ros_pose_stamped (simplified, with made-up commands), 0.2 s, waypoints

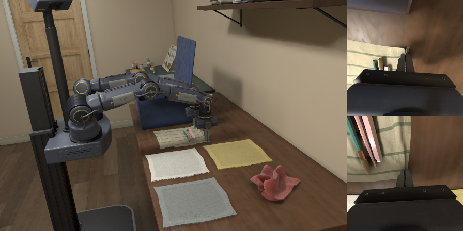R 689 -139 13, 0 0 -100, 100 1 0, 2. L 683 61 13, 1 0 -100, 100 1 1, 2. Base. Camera 247 -1635 711, 17 93 -33, 98 -20 -8
right_pose: {position: {x: 0.6890, y: -0.1386, z: 0.0132}, orientation: {x: 0.704, y: 0.710, z: 0.002, w: 0.001}}
right_gripper: {position: 0.0018}
left_pose: {position: {x: 0.6830, y: 0.0610, z: 0.0132}, orientation: {x: 0.705, y: 0.709, z: 0.003, w: 0.002}}
left_gripper: {position: 0.0020}
base: {forward: 0.0000, left: 0.0000, turn_left: 0.000}

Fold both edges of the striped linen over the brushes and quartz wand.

right_pose: {position: {x: 0.6877, y: -0.1389, z: 0.0121}, orientation: {x: 0.703, y: 0.711, z: 0.000, w: -0.002}}
right_gripper: {position: 0.0000}
left_pose: {position: {x: 0.6811, y: 0.0613, z: 0.0121}, orientation: {x: 0.705, y: 0.709, z: 0.001, w: 0.001}}
left_gripper: {position: 0.0000}
